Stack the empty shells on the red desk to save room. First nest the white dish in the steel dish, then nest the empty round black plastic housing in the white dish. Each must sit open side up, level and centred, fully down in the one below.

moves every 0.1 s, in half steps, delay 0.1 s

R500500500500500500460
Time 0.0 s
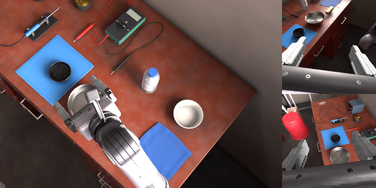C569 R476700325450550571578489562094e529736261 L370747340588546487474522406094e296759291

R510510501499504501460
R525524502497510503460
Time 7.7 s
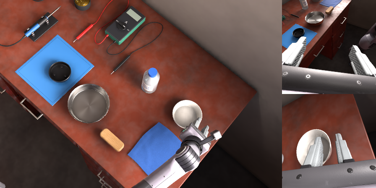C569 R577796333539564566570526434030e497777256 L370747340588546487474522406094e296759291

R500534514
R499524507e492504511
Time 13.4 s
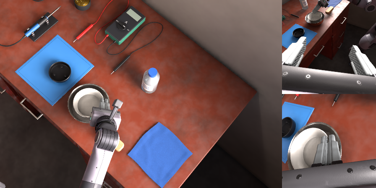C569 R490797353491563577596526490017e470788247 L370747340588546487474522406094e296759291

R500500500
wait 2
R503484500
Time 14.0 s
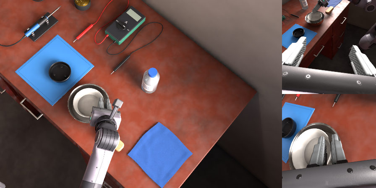C569 R490794353491563577596526490015e471788248 L370747340588546487474522406094e296759291

R495456523499484496532e529494542
R479472538501474493500
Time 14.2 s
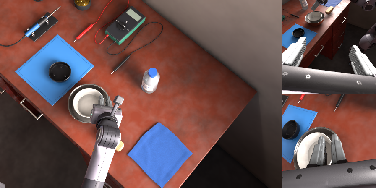C569 R490789355488564576597524494015e475787252 L370747340588546487474522406094e296759291

R465492550501466490500
R454506556501462490500
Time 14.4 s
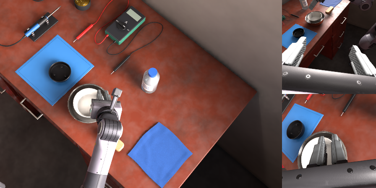C569 R487788360482564575598521506027e478786257 L370747340588546487474522406094e296759291

R447510557501462490500
R439512555503462489500
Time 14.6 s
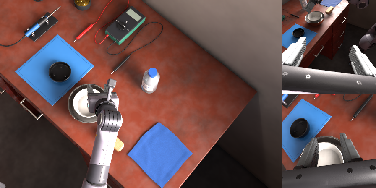C569 R481789366474565572597518519047e481784263 L370747340588546487474522406094e296759291

R433514552501462487500
R434512542500462489500e501486554
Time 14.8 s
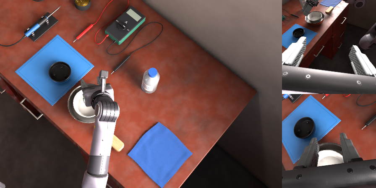C569 R474790372467566568594513533047e482783268 L370747340588546487474522406094e296759291

R438510535501462490500
R441510529501462490500
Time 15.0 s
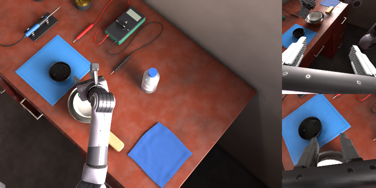C569 R468791376460567563589510545047e482781274 L370747340588546487474522406094e296759291

R444510526503462489500
R441510523501462490500
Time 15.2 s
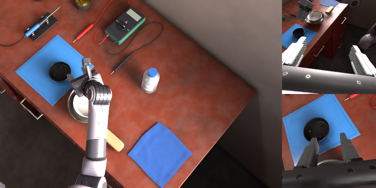C569 R462792379455568558582505557047e482779278 L370747340588546487474522406094e296759291

R437510522501462490500
R445508519501468490500
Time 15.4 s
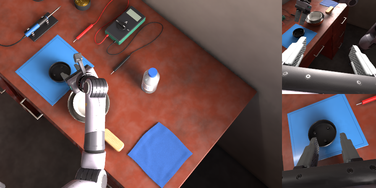C569 R455793381450570551573503568047e482777283 L370747340588546487474522406094e296759291

R461506515501476493500
R479504507500488497500
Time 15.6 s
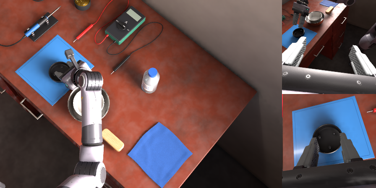C569 R451794383448571547567500575047e481775287 L370747340588546487474522406094e296759291

hold
hold
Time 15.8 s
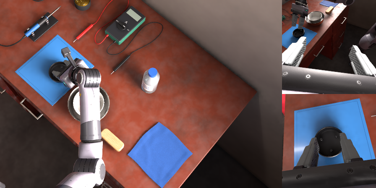C569 R450794383447571546565500576047e481775288 L370747340588546487474522406094e296759291

hold
R490506504500494500500e489500509
R482514510500490500500
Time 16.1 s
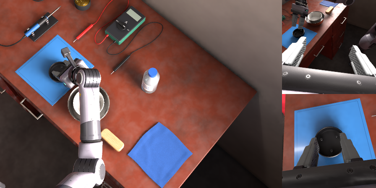C569 R450794383447571546565500576047e480775288 L370747340588546487474522406094e296759291

R480526512500490500500
R486532509500494500500
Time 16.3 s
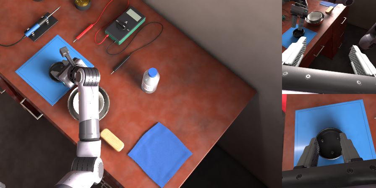C569 R448796384445571543562500578047e479775290 L370747340588546487474522406094e296759291

R492530506500496500500
R497522503500498500515
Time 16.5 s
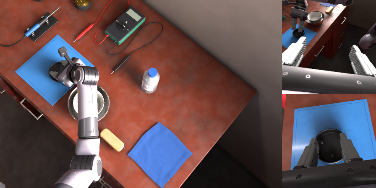C569 R446800385444571542560500580047e478774291 L370747340588546487474522406094e296759291

R500514500
R500508500
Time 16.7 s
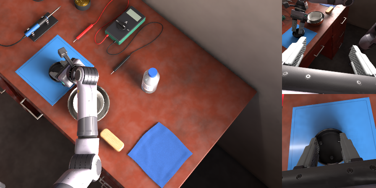C569 R446802385444571542560500580047e478775291 L370747340588546487474522406094e296759291

R500504500
hold
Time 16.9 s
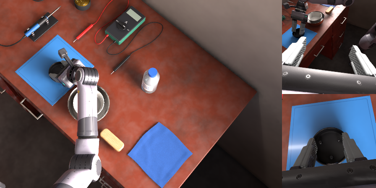C569 R446802385444571542560500580056e478774291 L370747340588546487474522406094e296759291

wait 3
R500490500
R503474497
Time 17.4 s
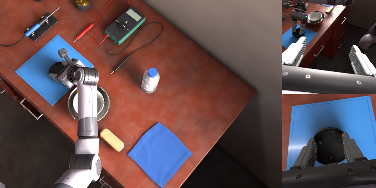C569 R446802385444571541560501580056e478774291 L370747340588546487474522406094e296759291

R508448491
R514436483e514496497
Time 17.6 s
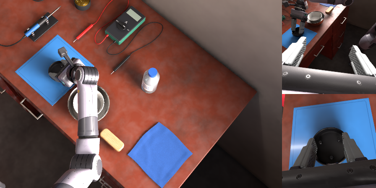C569 R447797384444571542560500580056e479774291 L370747340588546487474522406094e296759291

R517444483e513498496
R515464484
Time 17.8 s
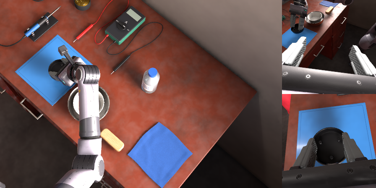C569 R449791382444571542560500580056e481774290 L370747340588546487474522406094e296759291

R510482490
hold
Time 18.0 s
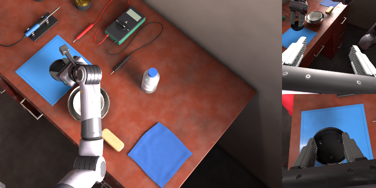C569 R450788381444571542560500580056e482774290 L370747340588546487474522406094e296759291

hold
hold
R510496490500506500500
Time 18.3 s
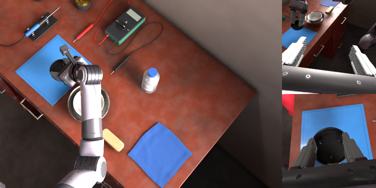C569 R450788381444571542560500580056e482774290 L370747340588546487474522406094e296759291

R522494474500514500500
R543494453500524500500
